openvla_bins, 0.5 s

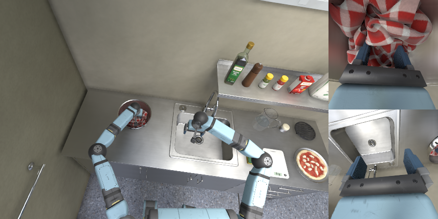R 179 138 1119, -9 52 85, -99 -14 -2, 94. L -221 50 1453, -7 37 93, -99 -15 -2, 60. Camera 2255, 9 -52 -85

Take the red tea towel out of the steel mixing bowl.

128 128 128 128 128 128 255 127 128 128 128 128 128 108
